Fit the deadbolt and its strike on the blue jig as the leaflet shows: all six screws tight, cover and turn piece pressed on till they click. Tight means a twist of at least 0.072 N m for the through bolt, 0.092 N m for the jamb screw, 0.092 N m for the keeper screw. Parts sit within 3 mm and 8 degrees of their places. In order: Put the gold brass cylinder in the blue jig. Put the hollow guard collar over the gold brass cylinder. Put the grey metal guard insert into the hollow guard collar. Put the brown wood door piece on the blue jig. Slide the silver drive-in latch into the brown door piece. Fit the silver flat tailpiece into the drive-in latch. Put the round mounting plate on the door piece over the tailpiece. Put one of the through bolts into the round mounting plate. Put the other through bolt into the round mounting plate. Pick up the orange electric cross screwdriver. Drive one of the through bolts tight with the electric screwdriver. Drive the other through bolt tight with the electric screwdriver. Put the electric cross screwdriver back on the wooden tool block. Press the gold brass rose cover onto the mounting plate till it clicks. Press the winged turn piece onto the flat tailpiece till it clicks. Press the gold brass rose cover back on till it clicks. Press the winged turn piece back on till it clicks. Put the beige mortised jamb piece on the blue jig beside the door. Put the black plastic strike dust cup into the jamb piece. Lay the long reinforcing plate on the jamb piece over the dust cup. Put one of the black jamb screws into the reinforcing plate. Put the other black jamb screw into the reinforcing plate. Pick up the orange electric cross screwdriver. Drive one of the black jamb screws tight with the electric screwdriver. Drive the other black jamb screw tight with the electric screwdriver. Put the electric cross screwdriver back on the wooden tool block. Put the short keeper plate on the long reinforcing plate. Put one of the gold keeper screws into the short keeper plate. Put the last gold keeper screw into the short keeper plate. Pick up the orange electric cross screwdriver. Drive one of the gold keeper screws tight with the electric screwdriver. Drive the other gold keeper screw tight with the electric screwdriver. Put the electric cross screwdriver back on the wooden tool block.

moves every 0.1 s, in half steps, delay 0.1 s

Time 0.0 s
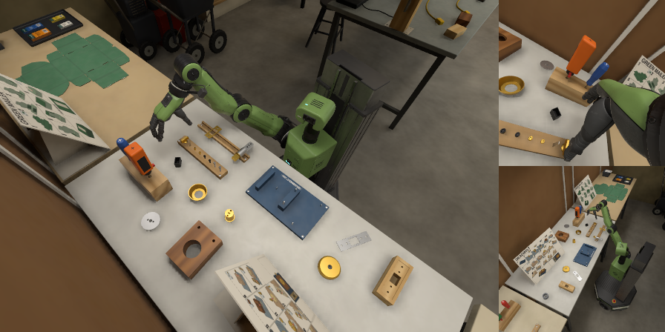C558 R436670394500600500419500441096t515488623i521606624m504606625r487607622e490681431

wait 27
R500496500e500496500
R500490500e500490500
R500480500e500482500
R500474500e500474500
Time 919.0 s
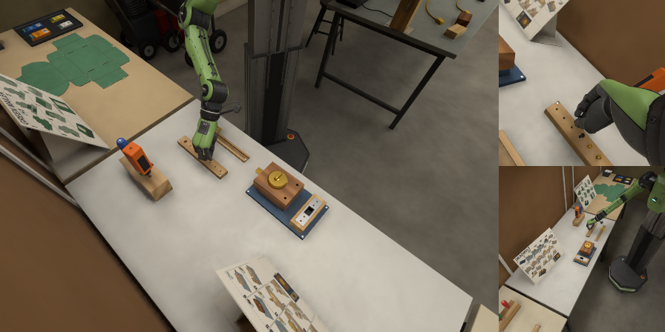C558 R467684377498600495460495409001t515539624i524554626m506555625r490542562e455617469

R539452458
R544454453500498500500
R546460448498494501500
R551464444498490501500
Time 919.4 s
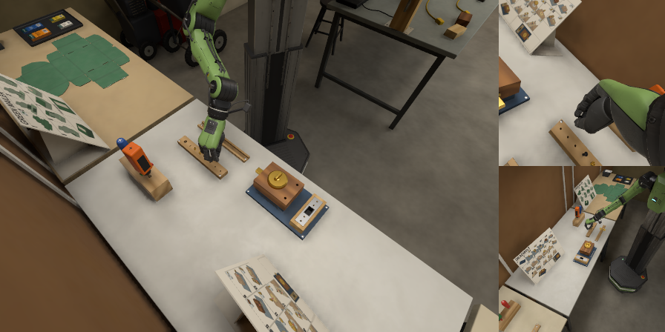C558 R474676370497600495458494409001t515539624i524554626m506555625r490542562e459619464

R557472442498488501500
R558476439498484501500
R558480439498484501500
R559484441498482501500
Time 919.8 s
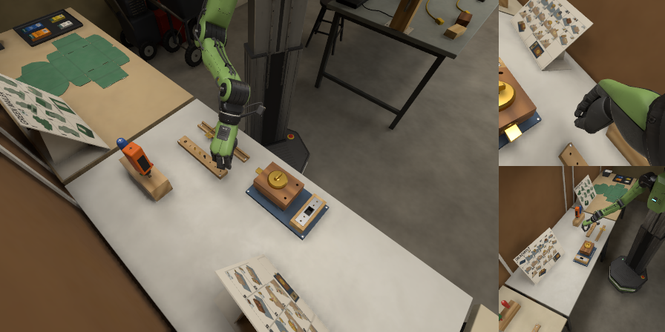C558 R486669357498600493467493406001t515539624i524554626m506555625r490542562e470622454

R561486441498482501500
R563490440498482501500
R565492440497482499500
R564496444498482501500
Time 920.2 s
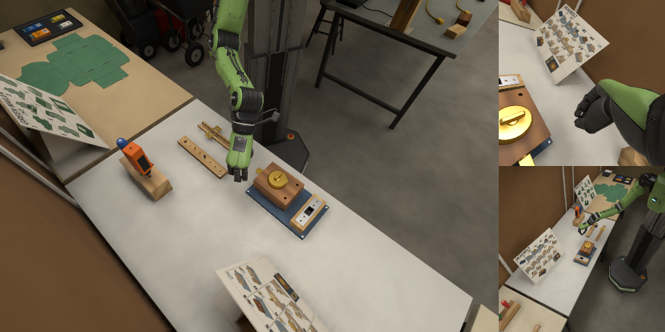C558 R500666343499600492481492402001t515539624i524554626m506555625r490542562e485623441

R564498444498482501500
R567500447498482501500
R570502450497482499500
R574506456498480501500
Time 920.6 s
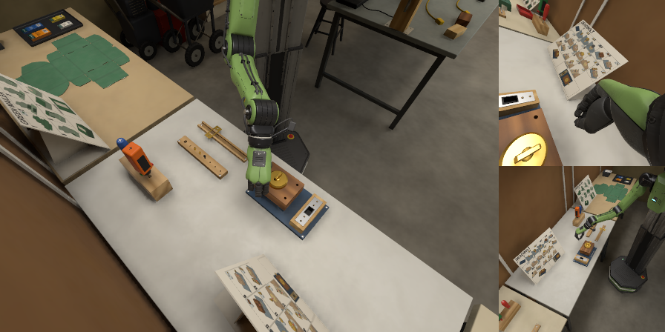C558 R512666333500600491492491401001t515539624i524554626m506555625r490542562e495621433

R575506459500480500500
R576506468500482500500t500502500
R571506473499484498500
R567506479498484501500
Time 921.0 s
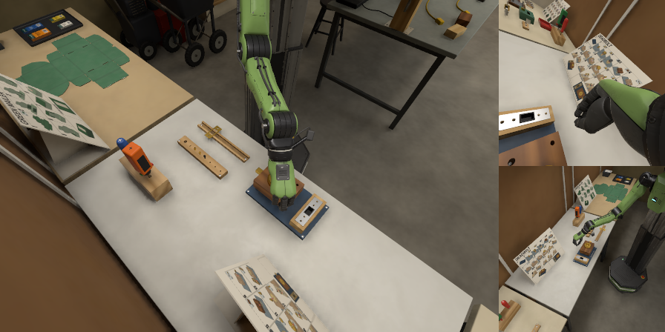C558 R530668324501600491508491401001t515538624i523554626m506555625r490542562e509614422

R558504484498486501500
R543504491500490500500
R529502493500494500500
R516502497
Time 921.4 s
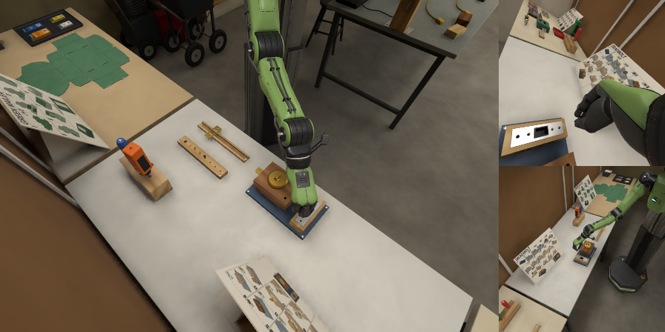C558 R539669321501600491516491402001t515538625i523554625m506555625r490542562e514611419

hold
hold
hold
R500504500
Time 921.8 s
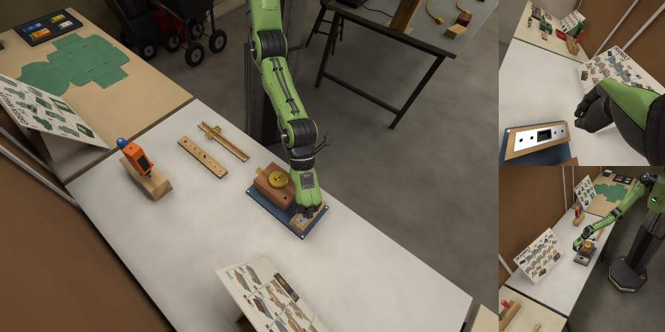C558 R541669321502600491517491402001t515538625i523554625m506555625r490542562e515610418

R500518500e500518500
R500534500e500538500
R500548500e500548500
R499548498e500546500
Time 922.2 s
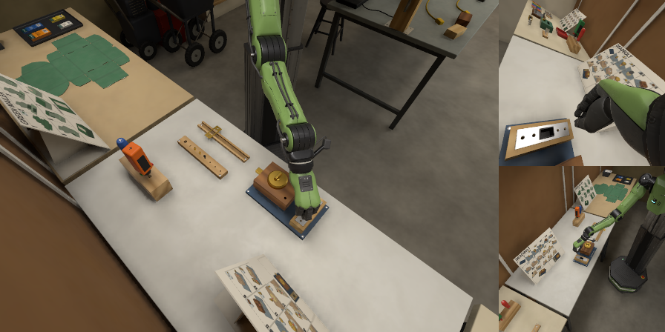C558 R541674321502600491517491402001t515538625i523554625m506555625r490542562e515614418

R500544500e500546500
R501532502e499540503
hold
hold
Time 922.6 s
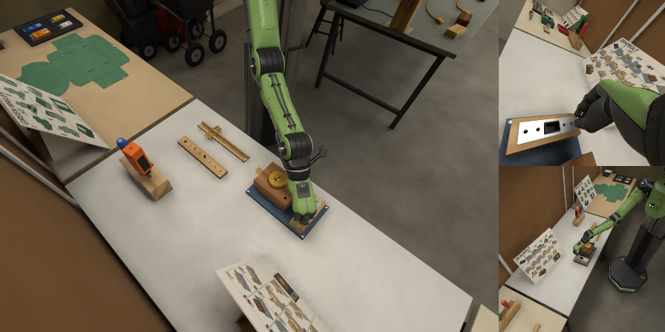C558 R541682321502600491517491402001t515538625i523554625m506555625r490542562e515623418

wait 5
R500500500
hold
hold
hold
R502502499
R502504499503500501500
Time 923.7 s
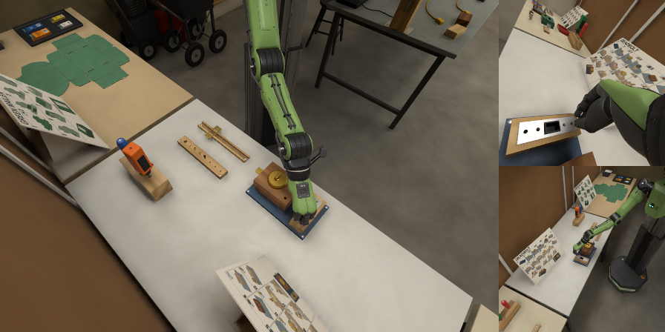C558 R541682321502600491517491402001t515538625i523554625m506555625r490542562e515623418

R502506499
R502506499504500501500
R502506499504500501500
R501502497504500501500
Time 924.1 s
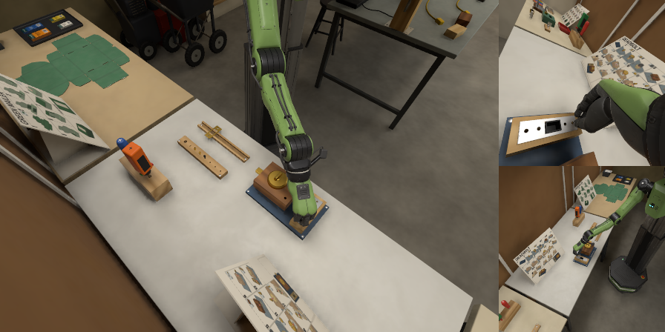C558 R542683321501600494517493402001t515538625i523554625m506555625r490542562e516621416

R502506499503498501500
R502508499
hold
hold
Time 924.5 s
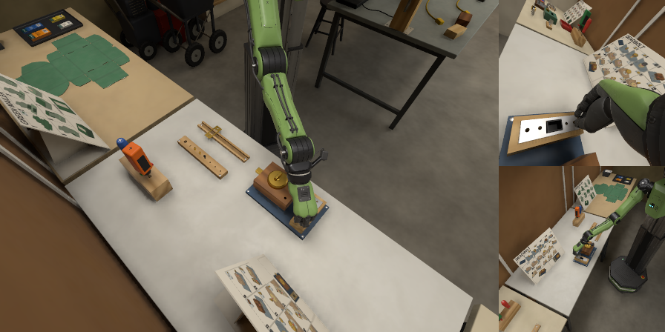C558 R542685321500600495518495402001t515538625i523554625m506555625r490542562e517620415

hold
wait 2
Rt501504499i500499500
hold
hold
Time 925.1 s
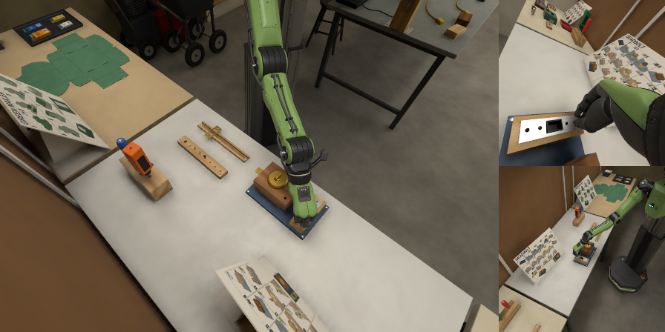C558 R542685320500600495518495402001t515539624i524554626m506555625r490542562e517620415

hold
R501502502
R501504502t500503499i499496499m500498500
R501504502
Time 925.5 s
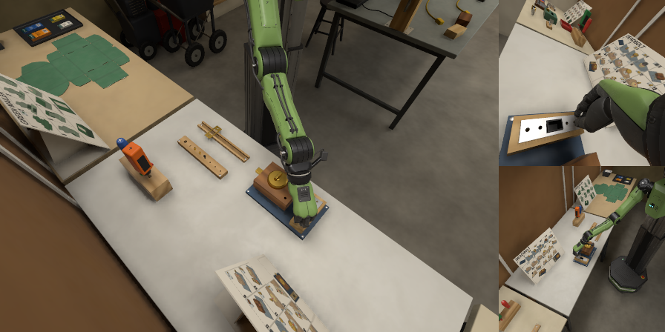C558 R542685321500600495518495402000t516539624i524554626m506555625r490542562e517620415

R500504500
R500504500
hold
R501502502
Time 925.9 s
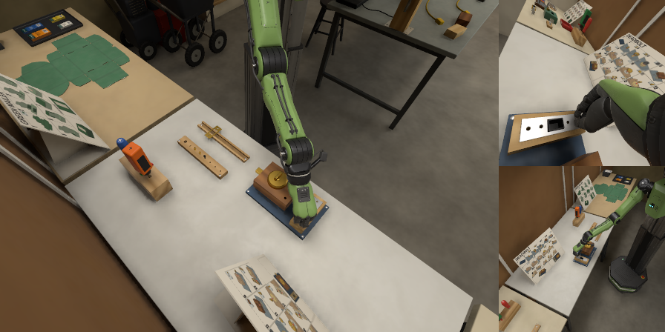C558 R542686321500600495518495402000t516539624i524553626m506554626r490542562e517620415

hold
hold
Rt500504499m500498499
hold
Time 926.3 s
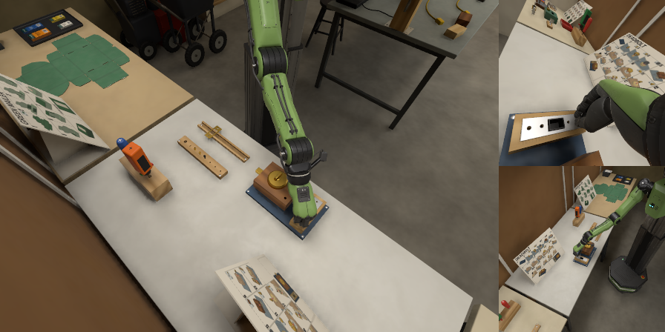C558 R542686321500600495518495402000t516541624i523552625m506554625r490542562e517620415

hold
Rm500498499
hold
hold
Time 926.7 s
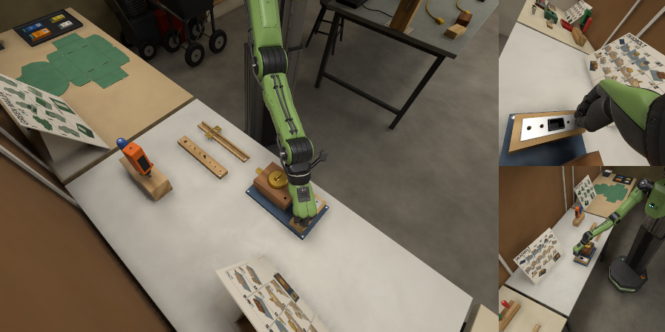C558 R542686321500600495518495402000t516541624i523552625m507553625r490542562e517620415

hold
hold
Rt499501500i500500499m500500499r500499501
Rt499498500i500503500m500502500r500499503
Rt499496500i501505500m500504500r500499504
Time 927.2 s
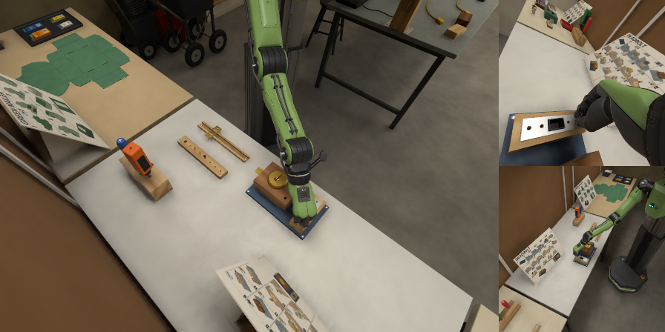C558 R542686321500600495518495402000t516541624i523552625m507554625r490541562e517620415

Rt499496500i501505500
Ri500504500m500503500
Ri500502500m500501500
hold
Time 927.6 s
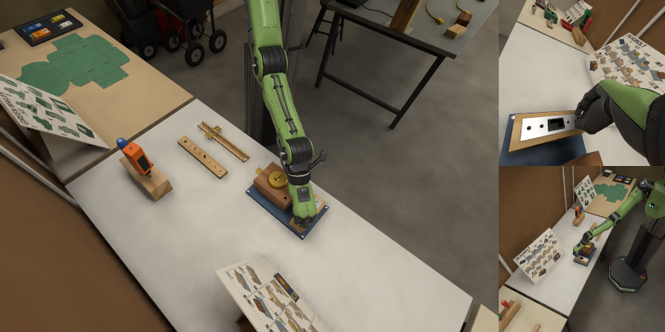C558 R542686321500600495518495402006t515537624i524557625m507558625r490540566e517620415

Ri500499500
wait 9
R499492498t500496500i500504500m500504500
R497482499
R489466497500504500500
R477456501500508500500
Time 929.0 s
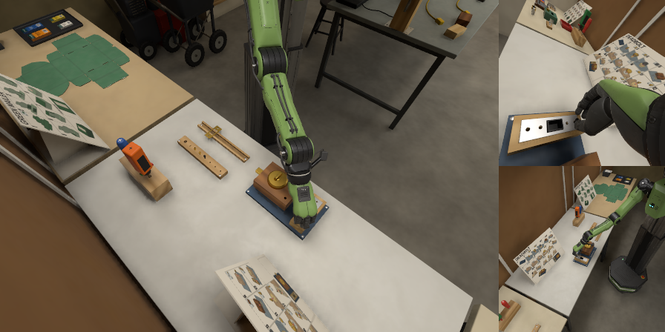C558 R542684321500600495518495402011t515534624i524560625m507561625r490540566e516620415

R458452505500512500500
R441456512500516500500
R426462519502520499500
R418470526502524499500
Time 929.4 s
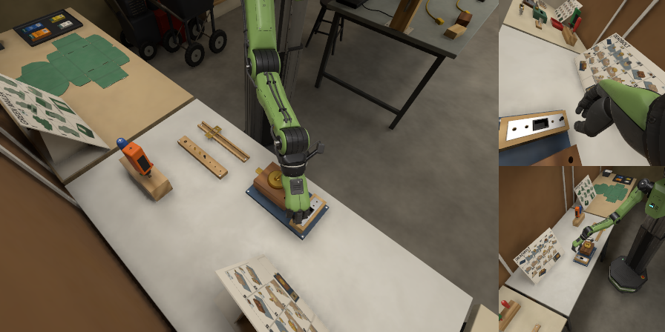C558 R534675322500600495510495401013t515533624i524561625m507562625r490540566e511625419

R415478535500524500500
R417488543500524500500
R420494551500524500500
R424496558500524500500
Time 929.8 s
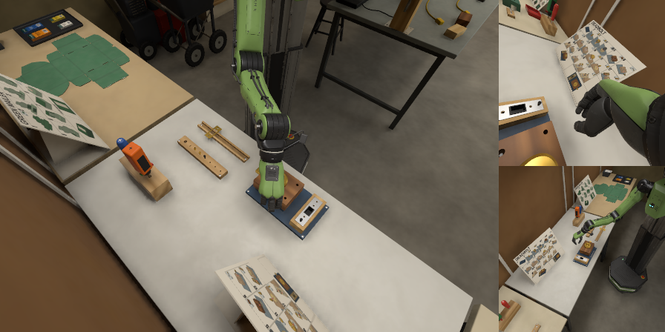C558 R515670330500600495491495401013t515533624i524561625m507562625r490540566e495632429

R426498563500524500500
R429502567500524500500
R431504568503524501500
R434506569503524501500
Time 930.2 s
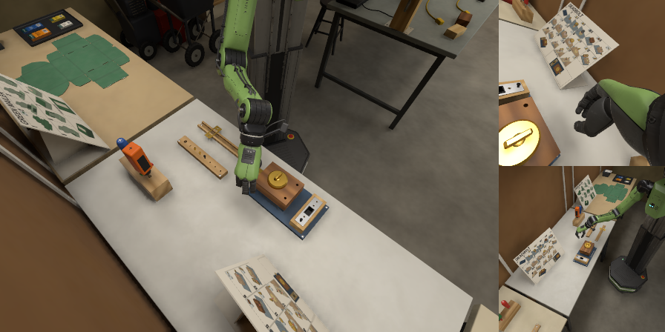C558 R499670343499600494473494404013t515533624i524561625m507562625r490540566e481635440

R436508569500524500500
R436512569500524500500
R437516566500526500500
R439520566502524499500
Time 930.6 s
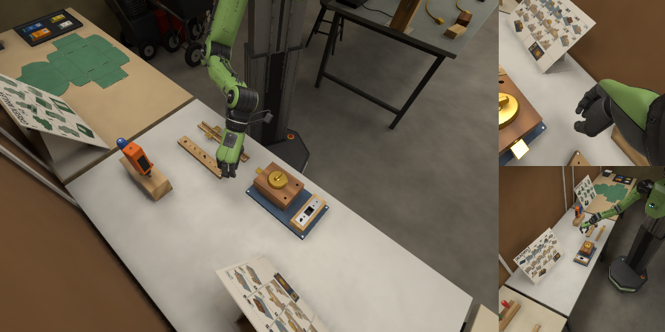C558 R486672357498600495457494410013t515533624i524561625m507562625r490540566e467634452

R438524564500522500500
R438528564501522502500
R442534562501518502500
R446538561500514500500
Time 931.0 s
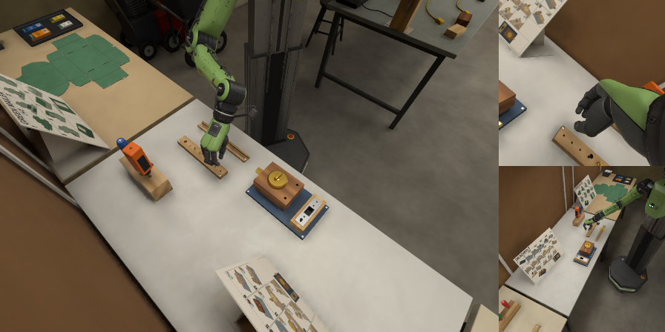C558 R473677371497600495443494418013t515533624i524561625m507562625r490540566e455629462

R450540556
R458538547
R467532536
R476524524503496501500
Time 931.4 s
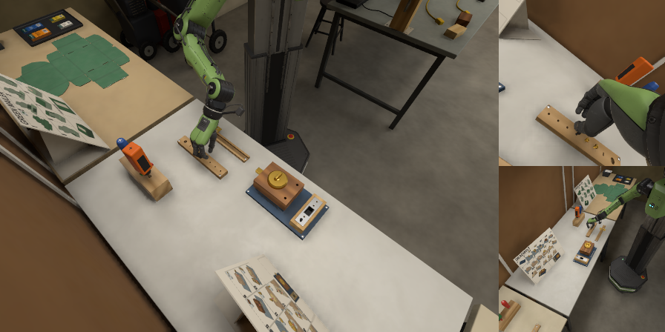C558 R463685381497600495439494421013t515533624i524561625m507562625r490540566e447623470

R488518514500494500500
R495512506500494500500
R499510503500494500500
R501510502500494500500
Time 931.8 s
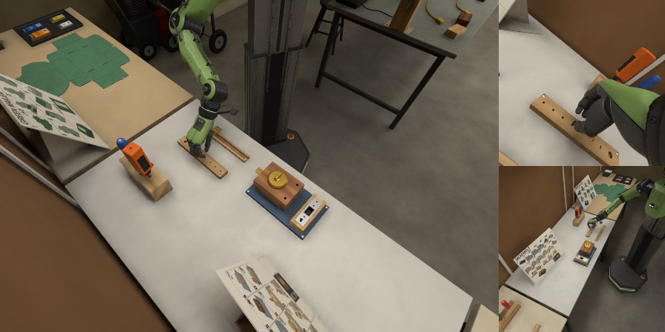C558 R460688384497600495442495419013t515533624i524561625m507562625r490540566e445622472

R501510502500494500500
R500510500500494500500
R500510500500492500500
R500510500500492500500
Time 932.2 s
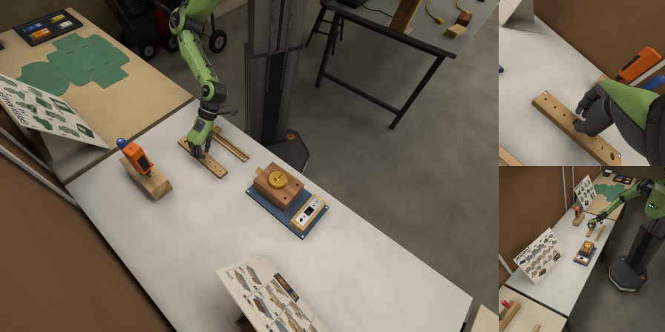C558 R460691384497600495446495416013t515533624i524561625m507562625r490540566e446622473

R501510502500494500500
R501510502500494500500
R500506500
hold
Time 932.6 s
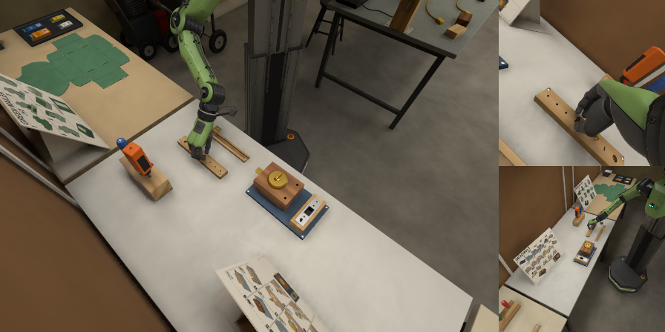C558 R460693384498600495450495413013t515533624i524561625m507562625r490540566e446622473

R500500500
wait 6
R500502500
R500504500500498500500
R503504501500496500500
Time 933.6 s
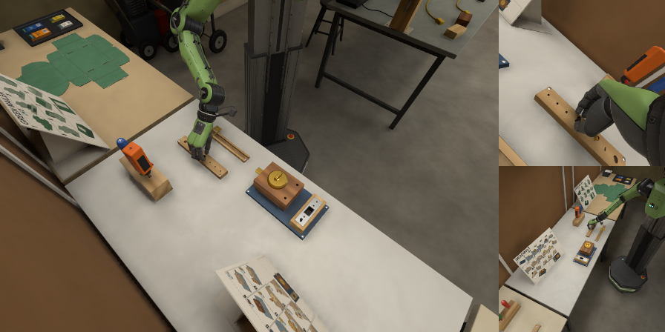C558 R460694384498600495451495413013t515533624i524561625m507562625r490540566e446622473

R503504501
hold
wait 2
Rt500504500i500496500m500496500
hold
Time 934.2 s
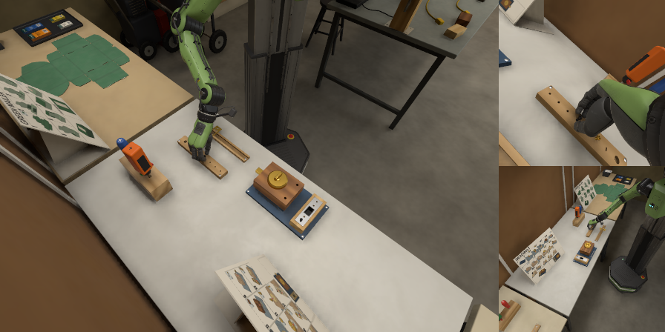C558 R460694385498600495452495413013t515533624i524561625m507562625r490540566e446623474

Rt500504500i500496500m500495500
Rt500504500i500496500m500495500
Rt500504500i500496500m500495500
Rt500504500i500495500m500495500
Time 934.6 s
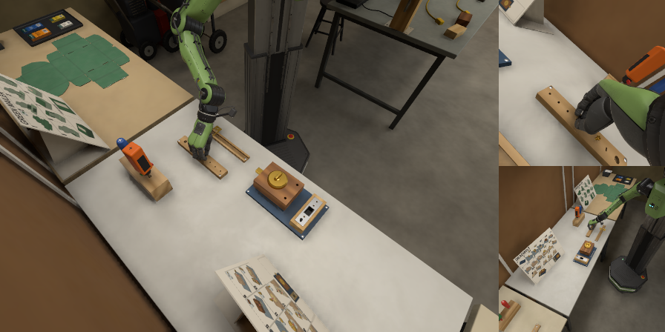C558 R460694385498600495452495413004t515537624i524556625m507556625r490540566e446623474

Rt500501500i500499500m500499500
Rt501504498m499499499r500500499
Ri499500499r500500497
Rt501506499i499497499m500496499
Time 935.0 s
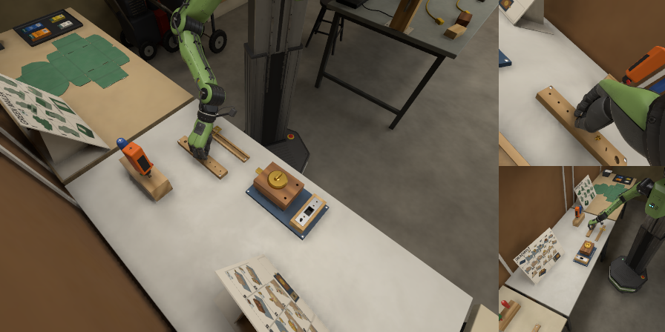C558 R460694385498600495452495413001t515538624i524555626m506554625r490540565e446623474

Ri499496499
hold
Rm500498499r500501499
hold
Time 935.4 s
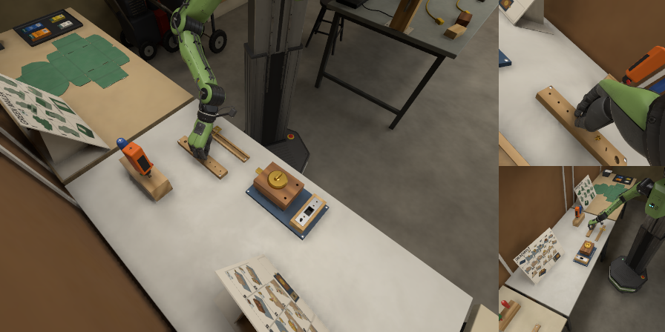C558 R460694385498600495452495413000t515539625i524554626m507553626r490540563e446623474

hold
hold
R500496500500502500500
R500492500500504500500
R499488498500506500500
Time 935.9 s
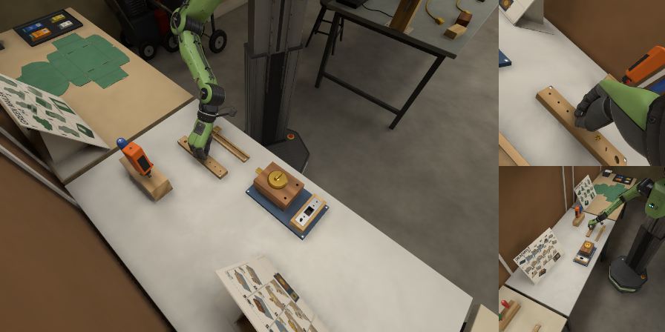C558 R460694385498600495451495413000t515539625i524555626m507553626r490541562e446622473

R500486500500508500500
R500484500500508500500
R500484500500508500500
R500486500500510500500
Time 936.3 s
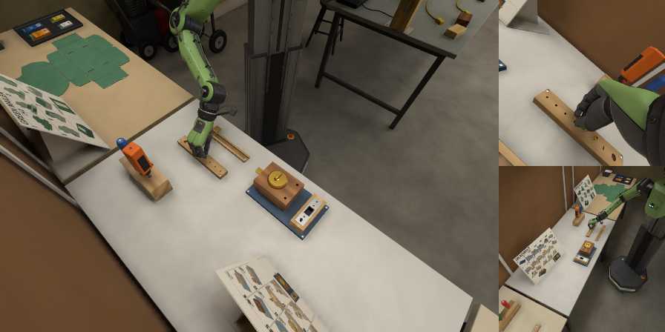C558 R460691385497600495447495415000t515539625i524554626m507553626r490541562e445622473

R502486499500510500500
hold
hold
hold
